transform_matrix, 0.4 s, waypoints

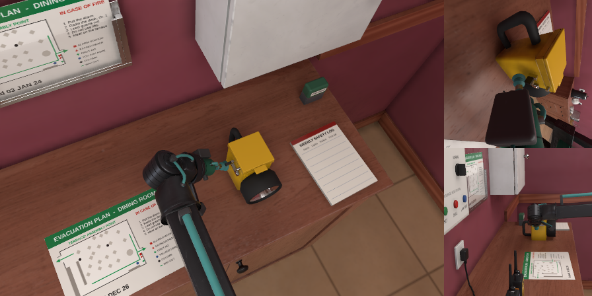R 607 -805 77, -56 -56 -61, -57 -28 77, 40. Camera 541 -418 972, 9 -43 -90, -94 -33 7
matrix: 0.601 -0.573 -0.557 0.607 -0.782 -0.278 -0.558 -0.805 0.165 0.771 -0.615 0.077; gripper: 0.040

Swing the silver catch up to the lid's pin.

matrix: 0.597 -0.575 -0.559 0.607 -0.785 -0.278 -0.553 -0.809 0.162 0.769 -0.618 0.105
